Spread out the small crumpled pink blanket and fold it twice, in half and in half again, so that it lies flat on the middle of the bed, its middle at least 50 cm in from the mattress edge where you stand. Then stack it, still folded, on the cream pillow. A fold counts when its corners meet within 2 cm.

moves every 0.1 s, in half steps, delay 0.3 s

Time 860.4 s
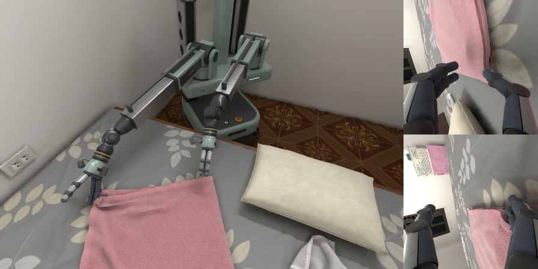C547 R388670329472536411510593535126t500425645i512573647m488573647e419645404 L499676362487561422510579560043t500530645i512470647m488470647e518637433

R497496520
R497496518
R497496518
R499498518
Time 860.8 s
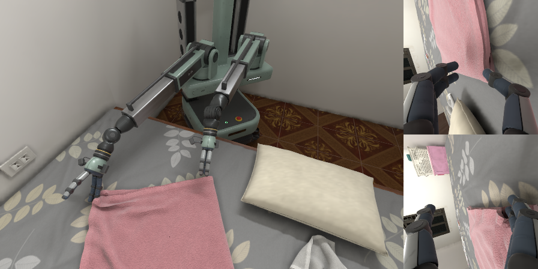C547 R388671331472536411511593535126t500425645i512573647m488573647e419645406 L499676362487561422510579560043t500530645i512470647m488470647e518637433

R499498514
hold
hold
hold
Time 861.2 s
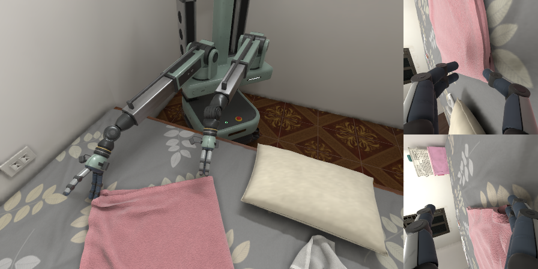C547 R388670334472536411511593535126t500425645i512573647m488573647e418645409 L499676362487561422510579560043t500530645i512470647m488470647e518637433

R496488502
R492480500
R490480490
R493486478
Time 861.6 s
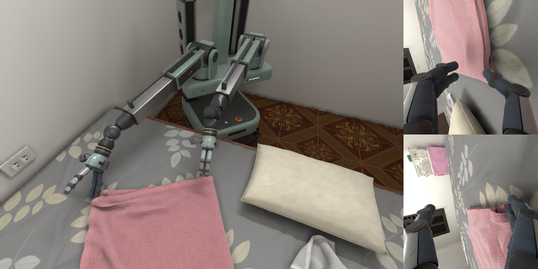C547 R387671335472536411511593535126t500425645i512573647m488573647e418645410 L499676362487561422510579560043t500530645i512470647m488470647e518637433

R494492468
R496494466
R503496474
R511498481
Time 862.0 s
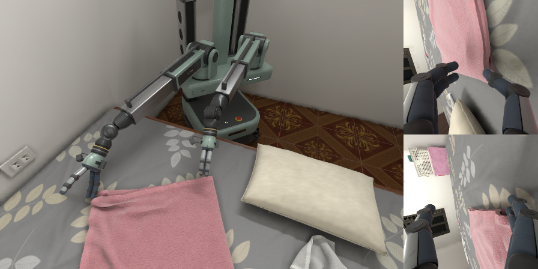C547 R386668332472536411511593535126t500425645i512573647m488573647e417643407 L499676362487561422510579560043t500530645i512470647m488470647e518637433

R517498485
R519500487
R514504491
R508508496
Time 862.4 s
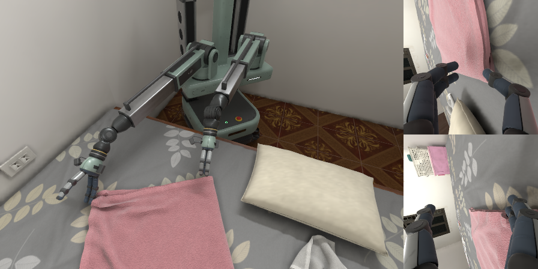C547 R387668328472536411511593535126t500425645i512573647m488573647e417643404 L499676362487561422510579560043t500530645i512470647m488470647e518637433

R504512498
R502512500
R502512500
R500512502
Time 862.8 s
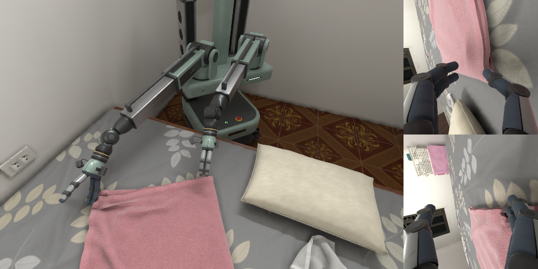C547 R388669327472536411511593535126t500425645i512573647m488573647e418643403 L499676362487561422510579560043t500530645i512470647m488470647e518637433

R500508506
R500504510
R499500514m500502499
R499498514
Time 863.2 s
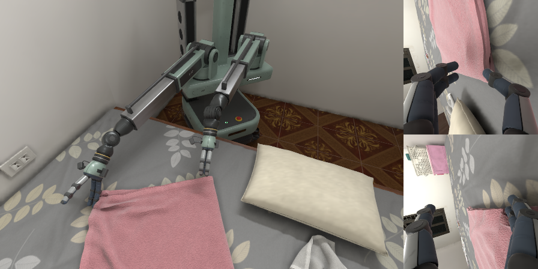C547 R388672327472536411511593535126t500425645i512573647m488571647e419646403 L499676362487561422510579560043t500530645i512470647m488470647e518637433

R499498516m500505498
R499496514
R500496510m500506497
Rm500506497
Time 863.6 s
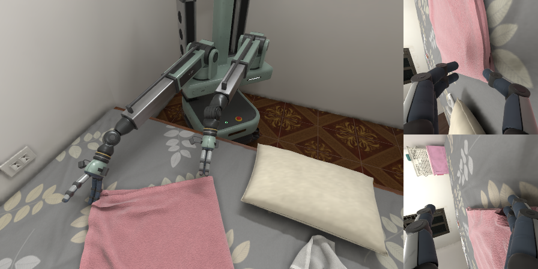C547 R388672330472536411511593535126t500425645i512573647m488570648e418646405 L499676362487561422510579560043t500530645i512470647m488470647e518637433

Rm500507497
hold
hold
R499498518m500506498
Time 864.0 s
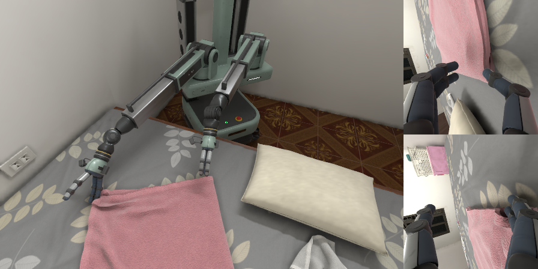C547 R388672331472536411511593534126t500425645i512573647m488572647e418646406 L499676362487561422510579560043t500530645i512470647m488470647e518637433

R497498530m500506498
R497500530m500507498
hold
hold
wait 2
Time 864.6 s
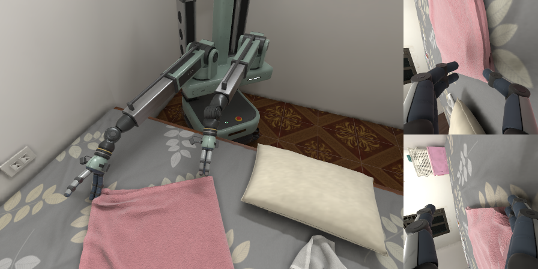C547 R388672334472536411511593534126t500425645i512573647m488572647e418646409 L499676362487561422510579560043t500530645i512470647m488470647e518637433

R500472502m500508496
R500452502
R500452502
R502470502t500502500i500499500m500498500
R516476509502498500500t500504501i500497501m500493503
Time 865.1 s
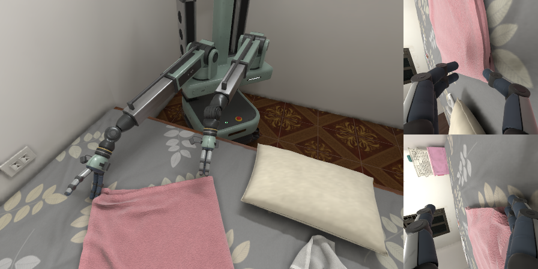C547 R387672335472536411511593534126t500425645i512573647m488573647e418646410 L499676362487561422510579560043t500530645i512470647m488470647e518637433

R535472518504496498500t500504500i500496500m500491502
R549464526504494498500t500503501i500497501m500494503
R551464528506494498500t500502499i500497499m500494500
R551462528506494500500t500501501i500499501m500498501
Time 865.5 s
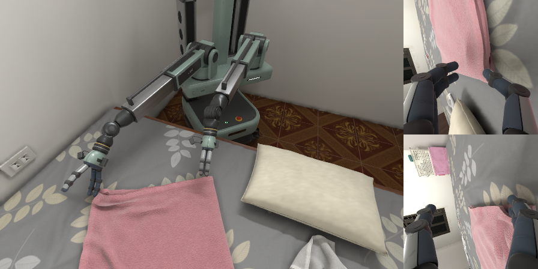C547 R388666335472537411510593535126t500427646i512572647m488576645e419640410 L499676362487561422510579560043t500530645i512470647m488470647e518637433

R549464528506494500500t500505501i500496501m500495501
R537474520t500500501i500499500m500499500
Rt500504501i500496501m500497501
Rt500499499i500500499m500500499
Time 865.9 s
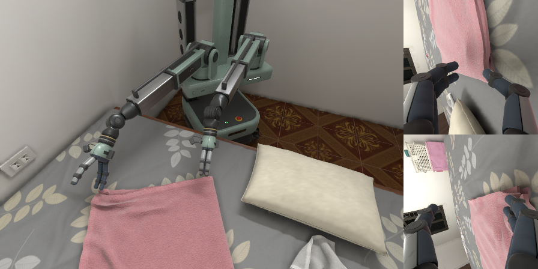C547 R396660340476540411510592538120t500431646i512568647m488568647e425634415 L499676362487561422510579560043t500530645i512470647m488470647e518637433

Rt500502500i500501500m500499500
Rt500498498i500503499m500503499
Rt500503500i500498500m500498500
R475506489496490500500t500493499i500506499m500507499
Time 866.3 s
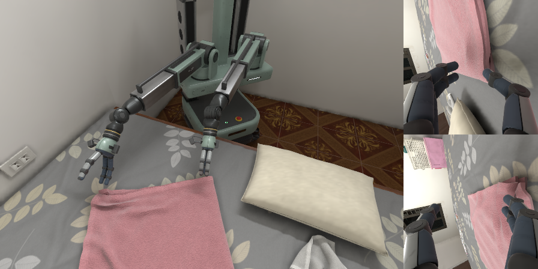C547 R401657342477541412510591540115t500433647i512566648m488566647e428631418 L499676362487561422510579560043t500530645i512470647m488470647e518637433

R428520469490474500500
R404526463486468503500t500493499
R427516473488476503500m500502500
hold
R492496498
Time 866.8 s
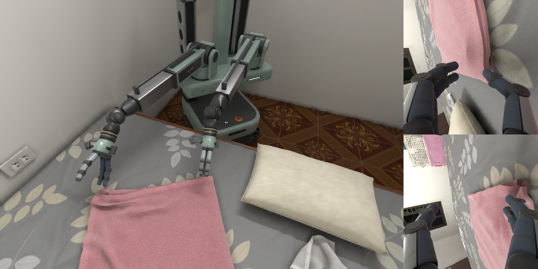C547 R397659341482540410508592539125t500429646i512571647m488571647e422633416 L499676363487561422510579560043t500530645i512470647m488470647e518637433

R500502496498500500500
R497516488
R497528482
R497536478
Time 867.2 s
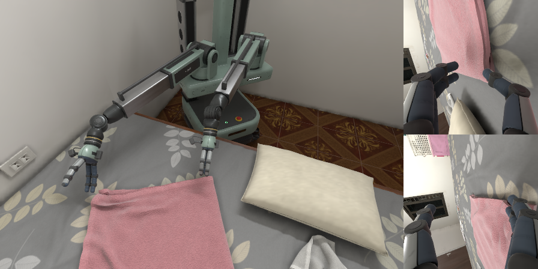C547 R388661337492535407503594535126t500426645i512573646m488573646e408637414 L499676362487561422510579560043t500530645i512470647m488470647e518636433

R499534482
R499528488
R500520496
R502518500
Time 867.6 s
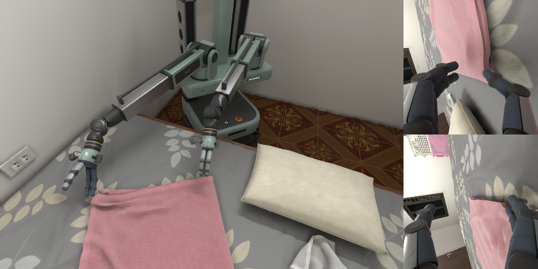C547 R387666334492534406503594534126t500426645i512573646m488573647e407643410 L499676363487561422510579560043t500530645i512470647m488470647e518636433

R502516500
R502516500
R502512502
R502506508
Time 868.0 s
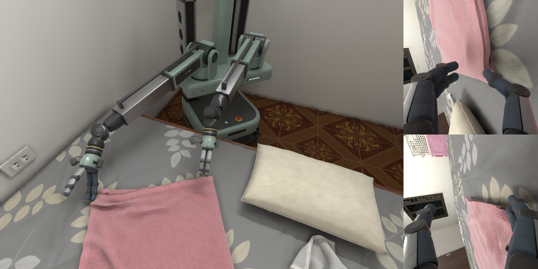C547 R387670333491534406503594534126t500426645i512573646m488573647e407646410 L499676362487561422510579560043t500530645i512470647m488470647e518636433

R503502512
R503500514
R505498516m500503499
R505496516
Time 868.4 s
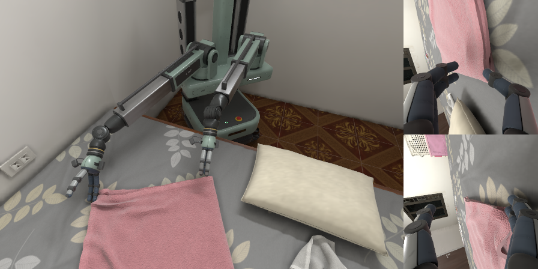C547 R387672333491534406503594534126t500426645i512573646m488571647e408647410 L499676362487561422510579560043t500530645i512470647m488470647e518636433

R503490514m500505498
R500478508
R498466504m500505498
R498460500
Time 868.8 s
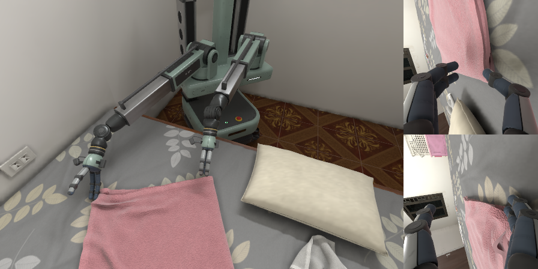C547 R388673336491534406503594534126t500426645i512573646m488570648e408648412 L499676362487561422510579560043t500530645i512470647m488470647e518637433

R504460502502502500500t500501500i500499500m500498500
R518464507502506500500m500497501
R531466513504510500500t500503501i500498501m500497502
R539468516506512500500t500506502i500495502m500495502
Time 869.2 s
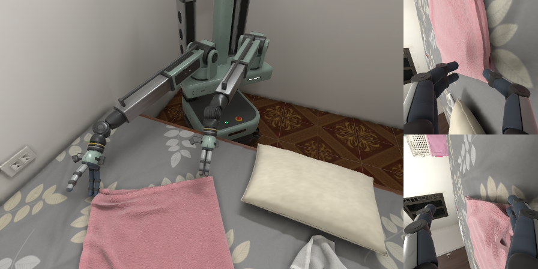C547 R387669337491534406503594534126t500426645i512573646m488575646e408644413 L499676362487561422510579560043t500530645i512470647m488470647e518637433

R541470516506512500500t500501501i500499501m500498501
R541470516506512500500t500504501i500497501m500496501
R541470516506514500500t500499499i500502499m500502499
R541470516506514500500t500502500i500499500m500499500
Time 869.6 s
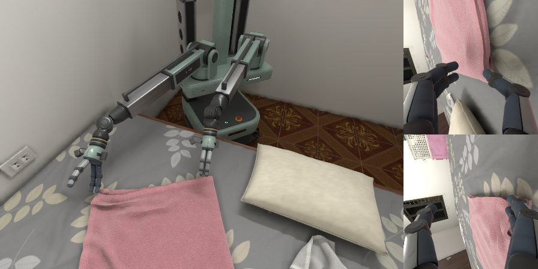C547 R392663339486537408505593537123t500430646i512570647m488571648e416637415 L499676362487561422510579560043t500530645i512470647m488470647e518637433

R537476514504512500500t500505501i500496501m500496501
R522482509t500499500i500501500m500501500
Rt500503500i500498500m500498500
Rt500498499i500502499m500502499
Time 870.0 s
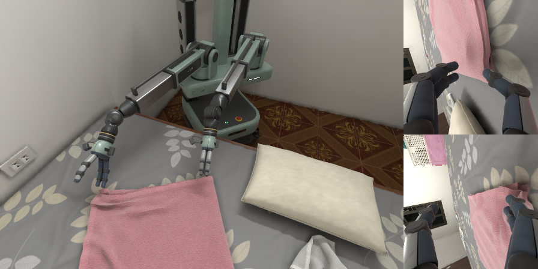C547 R399658342479540411509592539122t500431646i512570647m488570647e426632417 L499676362487561422510579560043t500530645i512470647m488470647e518637433

Rt500503500i500498500m500498500
Rt500498499i500500499m500500499
R502502504500498500500t500501500i500499500m500499500
R520544535504490498500t500507499i500494499m500494499
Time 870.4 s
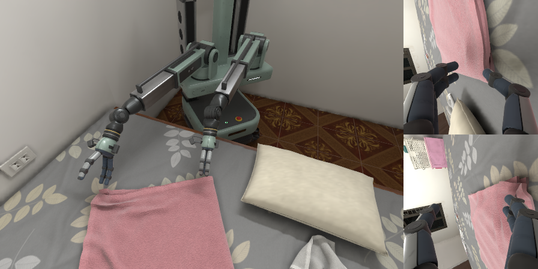C547 R401657342477541411510591539119t500433646i512569648m488569648e428631418 L499676362487561422510579560043t500530645i512470647m488470647e518637433

R539588570508480498500t500509499i500490499m500490499
R539584568506480498500i500490499m500490499
R524548543t500500501i500500501m500500501
Rt500497500i500498500m500498500
Rt500499500
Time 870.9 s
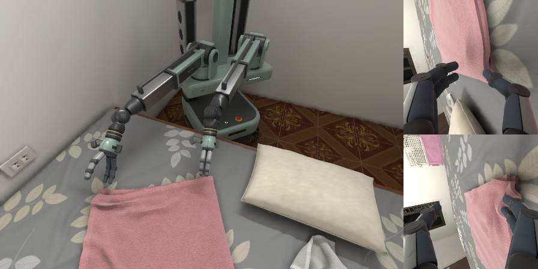C547 R403664347482543411508590542106t500439646i512562647m488562647e428635422 L499676362487561422510579560043t500530645i512470647m488470647e518637433

Rt500502499i500497499m500497499
Rt500503500m500500499
Rt500508500i500496500m500497500
Rt500501500i500499500m500499500
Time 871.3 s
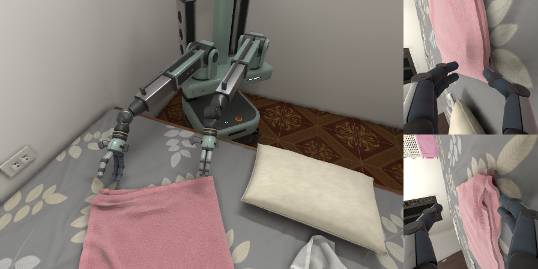C547 R406670353487544411507590543100t500440646i512557647m488557647e428640427 L499676362487561422510579560043t500530645i512470647m488470647e518637433

Ri500501500m500500501
Ri500502500m500501500
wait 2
R519512485508468502500t500511500i500489500m500491500
R537524472516442501500t500513500i500488500m500488500
R533522474514446501500i500488500m500488500
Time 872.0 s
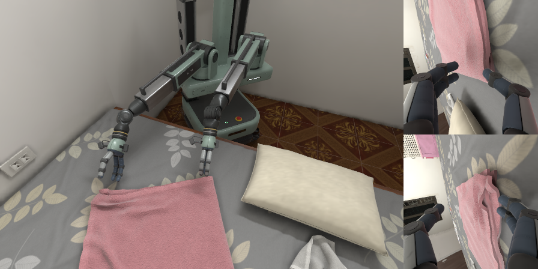C547 R406670353487544411507590543097t500442646i512557647m488557647e428640427 L499676362487561422510579560043t500530645i512470647m488470647e518637433

Rt500506500i500489500m500488500
R508500498502488500500t500503500i500495500m500495500
Rt500503500i500495500m500495500
Rt500506500i500497500m500497500
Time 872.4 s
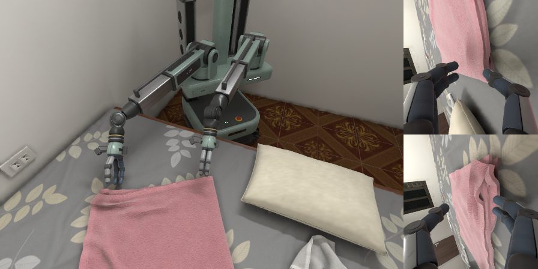C547 R411674349509550414494587550074t500454646i512545647m488545647e420640421 L499676362487561422510579560043t500530645i512470647m488470647e518637433

Rt500498500i500496500m500496500
Rt500503500i500498500m500498500
Rt500503500i500498500m500498500
Rt500508499i500495499m500495499
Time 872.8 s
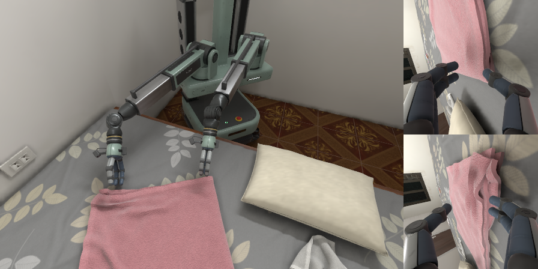C547 R412674349512550414493586550066t500457646i512540647m488540647e420640421 L499676362487561422510579560043t500530645i512470647m488470647e518637433

Rt500501500i500499500m500499500
Rt500500499i500501500m500501500
Rt500499500
hold
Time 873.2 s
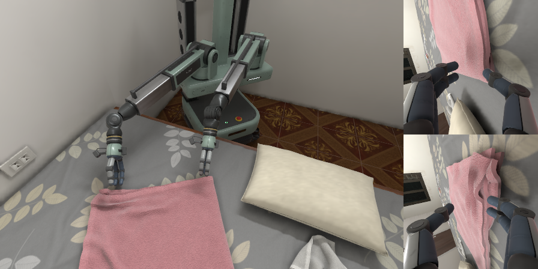C547 R412674349512550414493586550058t500461645i512536646m488536647e420640421 L499676362487561422510579560043t500530645i512470647m488470647e518637433

hold
R496496494503508488500t500499500i500502500m500502500
R489496488507518478500t500497500i500503500m500503500
R485496485509524470500
R483496485510526467500t500497500i500503500m500503500
R481496487510526465500
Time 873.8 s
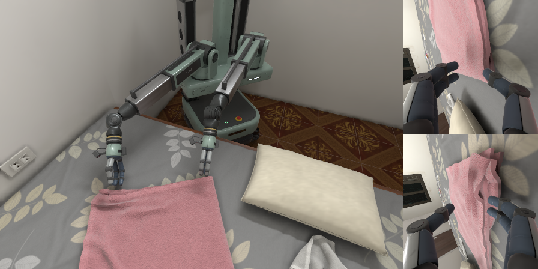C547 R411674348511551415500586551061t500460645i512539647m488539647e419640420 L499676362487561422510579560043t500530645i512470647m488470647e518637433

R481496487510526465500t500497500i500503500m500502500
R481498489508526468500t500498500i500502500m500502500
R483498489508528468500t500497500i500503500m500503500
R483498489508528468500i500502500m500502500
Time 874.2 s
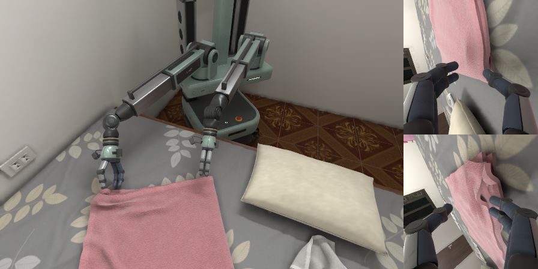C547 R408674346509554416522581554066t500458645i512541647m488541647e418638418 L499676362487561422510579560043t500530645i512470647m488470647e518637433

R483500489509526470500
R487508489505518478500
R494516490
R500522490
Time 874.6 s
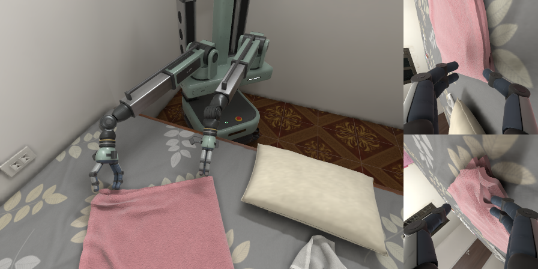C547 R405674344507557418546571553071t500455645i512544647m488543647e416637415 L499676362487561422510579560043t500530645i512470647m488470647e518637433

R502522490
R502516490
R500506490
R499500488
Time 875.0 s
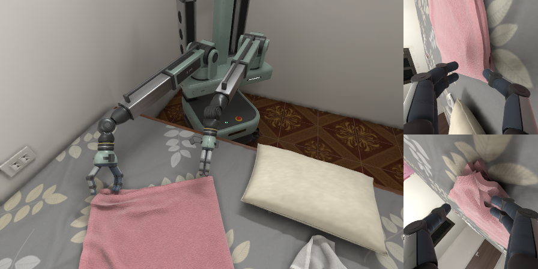C547 R404677342506557418554567551072t500455645i512544647m488543647e415639412 L499676362487561422510579560043t500530645i512470647m488470647e518637433

R499498488
R501498486
R501496488
R501496488
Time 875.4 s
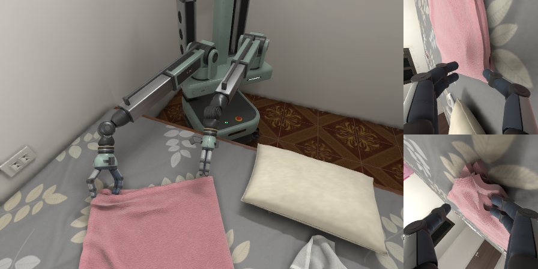C547 R404679340506557418554567551072t500455645i512544647m488543647e415641410 L499676362487561422510579560043t500530645i512470647m488470647e518636433

R501496488
hold
hold
R502498498
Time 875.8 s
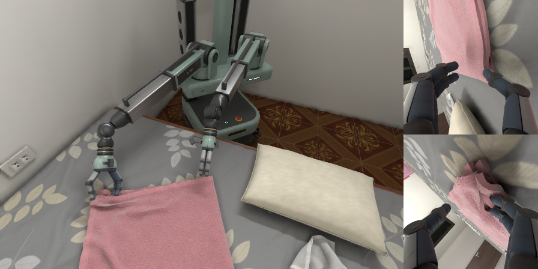C547 R404679337506557418554567551072t500455645i512544647m488543647e414641408 L499676362487561422510579560043t500530645i512470647m488470647e518637433

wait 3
R498494500t500503500i500498500m500498500
R498490500t500507500i500495500m500495500
R496488500t500502500i500499500m500499500
R496488498t500505500i500495500m500496500
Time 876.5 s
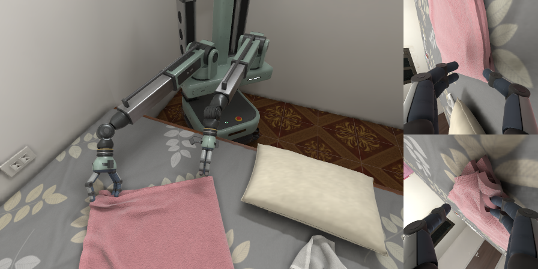C547 R404679337506557418554567551071t500455645i512544647m488543647e414641407 L499676362487561422510579560043t500530645i512470647m488470647e518637433

R494488496t500502500i500499500m500499500
R492488494t500506500i500496500m500496500
R490488492498500500500t500501500i500499500m500499500
R488488493t500504500i500495500m500496500
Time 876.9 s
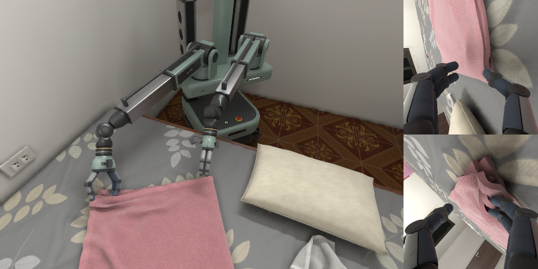C547 R403678336506557418554567551064t500460645i512541647m488540647e414640407 L499676362487561422510579560043t500530645i512470647m488470647e518637433

R488488493t500501500i500499500m500499500
R488488493498500500500t500505500i500496500m500496500
R492490494t500499500m500499500
Rm500499500
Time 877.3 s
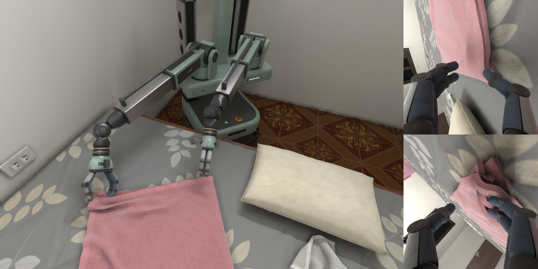C547 R401676335506557418554567551057t500464645i512538647m488537647e412639406 L499676362487561422510579560043t500530645i512470647m488470647e518637433

hold
Ri500498500
Ri500498500
hold
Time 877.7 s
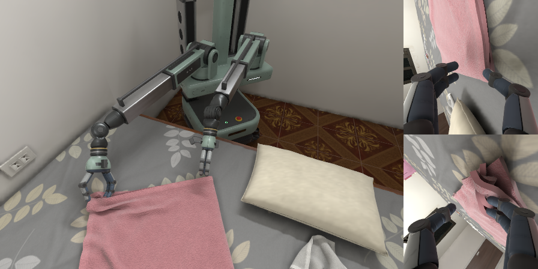C547 R400675334506556418554567550056t500464645i512537647m488536647e411638405 L499676362487561422510579560043t500530645i512470647m488470647e518637433

Ri500498500
hold
R500502502
R502506504
R502510506
R504512506
R504514506i500499499
R504514506
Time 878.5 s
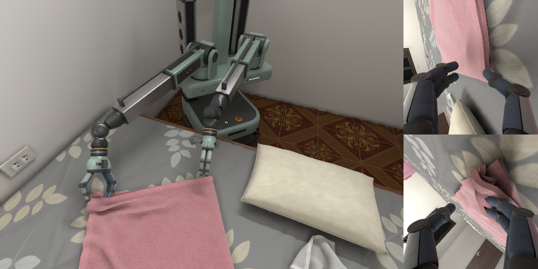C547 R400676335506556418554567550056t500463645i512536647m488536647e411639405 L499676362487561422510579560043t500530645i512470647m488470647e518637433

Ri500501500
hold
hold
hold
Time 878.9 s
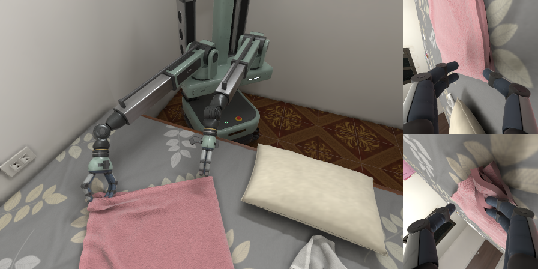C547 R400679336506556418554567550055t500463645i512535646m488536647e411641406 L499676362487561422510579560043t500530645i512470647m488470647e518637433

R502494504
R500490510
R501490518
R501492524
R501494526
R501494528
